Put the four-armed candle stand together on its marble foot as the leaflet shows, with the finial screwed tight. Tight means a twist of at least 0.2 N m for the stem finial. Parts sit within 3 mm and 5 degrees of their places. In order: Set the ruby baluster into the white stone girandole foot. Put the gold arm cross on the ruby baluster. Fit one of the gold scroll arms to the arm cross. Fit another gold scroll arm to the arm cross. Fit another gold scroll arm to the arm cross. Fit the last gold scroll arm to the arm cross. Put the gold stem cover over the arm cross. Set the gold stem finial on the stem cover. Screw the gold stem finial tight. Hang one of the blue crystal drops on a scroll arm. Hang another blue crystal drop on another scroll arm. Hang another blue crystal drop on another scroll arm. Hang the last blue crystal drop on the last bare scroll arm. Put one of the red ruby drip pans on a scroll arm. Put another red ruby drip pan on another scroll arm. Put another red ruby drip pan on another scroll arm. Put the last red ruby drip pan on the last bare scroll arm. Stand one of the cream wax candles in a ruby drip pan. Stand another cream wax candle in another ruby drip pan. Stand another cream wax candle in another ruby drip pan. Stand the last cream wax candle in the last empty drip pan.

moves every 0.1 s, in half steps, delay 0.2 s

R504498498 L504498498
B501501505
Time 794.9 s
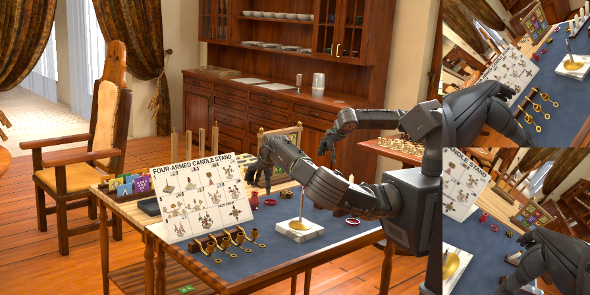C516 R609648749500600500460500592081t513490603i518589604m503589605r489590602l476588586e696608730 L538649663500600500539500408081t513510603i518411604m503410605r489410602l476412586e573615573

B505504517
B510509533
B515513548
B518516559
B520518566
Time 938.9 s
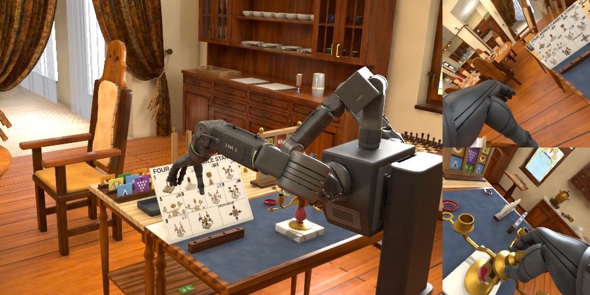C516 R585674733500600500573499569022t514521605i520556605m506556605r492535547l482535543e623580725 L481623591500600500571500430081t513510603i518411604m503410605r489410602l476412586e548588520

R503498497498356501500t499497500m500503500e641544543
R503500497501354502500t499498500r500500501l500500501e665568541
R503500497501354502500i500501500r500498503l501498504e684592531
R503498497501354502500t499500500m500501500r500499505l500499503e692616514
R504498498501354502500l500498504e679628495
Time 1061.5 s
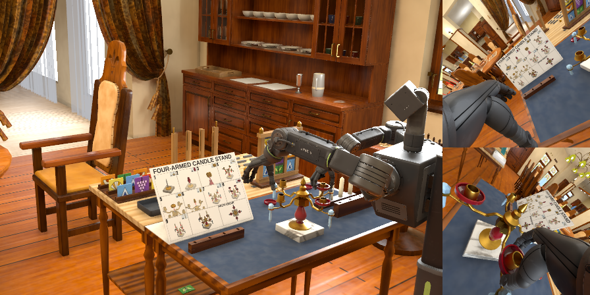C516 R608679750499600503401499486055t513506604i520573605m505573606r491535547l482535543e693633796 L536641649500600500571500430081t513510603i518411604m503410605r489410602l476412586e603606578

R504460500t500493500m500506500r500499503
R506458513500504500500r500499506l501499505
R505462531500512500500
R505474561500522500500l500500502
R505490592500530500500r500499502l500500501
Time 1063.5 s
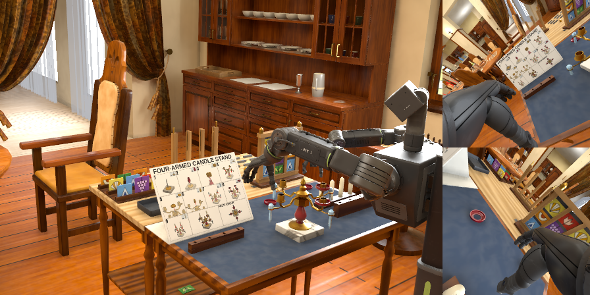C516 R610690821501600500421500561070t513498604i520581605m505581605r491534555l482534549e704638797 L536641649500600500571500430081t513510603i518411604m503410605r489410602l476412586e603606578

R506562624503542501500
R505568620503542501500
R506572613503542501500
R505572592503538501500
R505566566503532501500
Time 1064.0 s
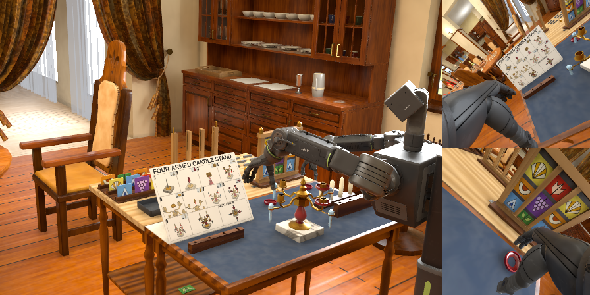C516 R611703847500600499442501582070t513498604i520581605m505581605r491534555l482534549e692644796 L536641649500600500571500430081t513510603i518411604m503410605r489410602l476412586e603606578

R504546538
R501526517
R500510504503504501500
hold
hold
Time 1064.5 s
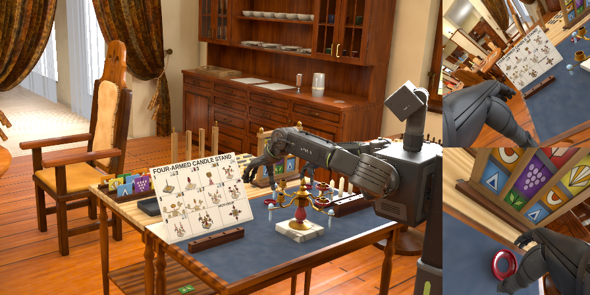C516 R612714860500600499459501591070t513498604i520581605m505581605r491534555l482534549e678652792 L536641649500600500571500430081t513510603i518411604m503410605r489410602l476412586e603606578

hold
R501512497
R502526495502502499500
R503534492
R504532494
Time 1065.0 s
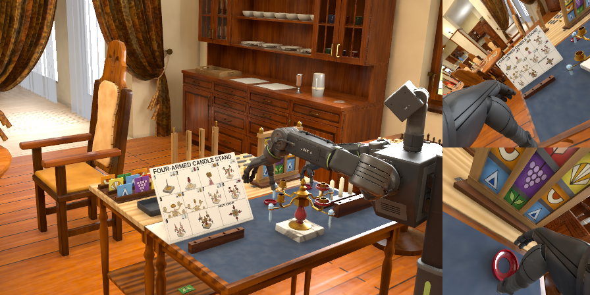C516 R612716860500600500460500592070t513498604i520581605m505581605r491534555l482534549e678652791 L536641649500600500571500430081t513510603i518411604m503410605r489410602l476412586e603606578

R505522496500500500500
hold
hold
hold
R501498497
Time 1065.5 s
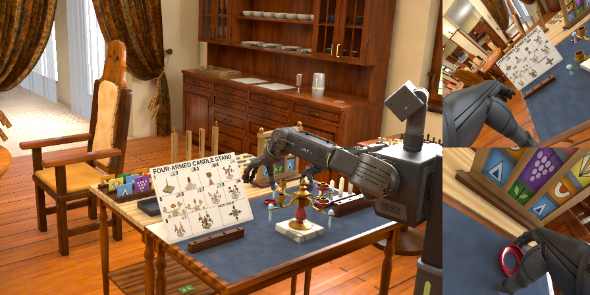C516 R612721859500600500461500592070t513498604i520581605m505581605r491534555l482534549e677655790 L536641649500600500571500430081t513510603i518411604m503410605r489410602l476412586e603606578

hold
Rt500506500i500494500m500494500l501499501
Rt500512500i500489500m500489500
R502500499t500512500i500488500m500488500
Rt500502500i500499500m500499500
R501500497t500506500i500499500m500498500r500500499l500500499
R501500497t500513499i500496500m500496499r500500497l500500498
Rt501516499i499493500m500493499
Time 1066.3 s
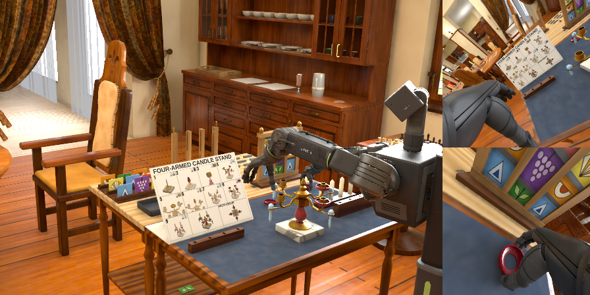C516 R612721859500600500460500592055t513505605i520572605m505573605r491534555l482533550e676655790 L536641649500600500571500430081t513510603i518411604m503410605r489410602l476412586e603606578

R502500499t501514499m500492499l501500498
R502492499t501515499i499491500m500490499r500500498l501501498
R500476500r500500498
R499456492500498500500r500500498l500500498e515470513
R493438479500492500500t501516498r500500498l500500498e530458519
R487428455500486500500e543452523
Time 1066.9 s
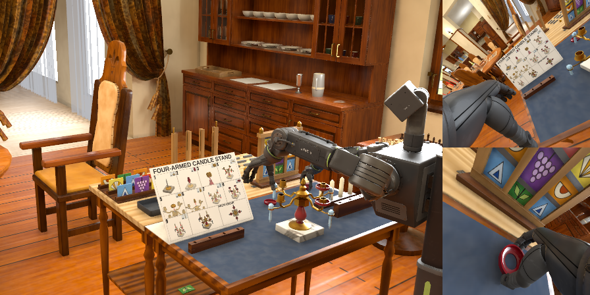C516 R612720859500600500460500592051t513507605i520571606m505571605r492534552l483533547e676655790 L536641649500600500571500430081t513510603i518411604m503410605r489410602l476412586e603606578

R478422429500480500500r500501498l500500498e547452523
R466420408500478500500e540452517
R458424394498476501500
R452426386497474499500
R448430383497474499500r500501499l500501499
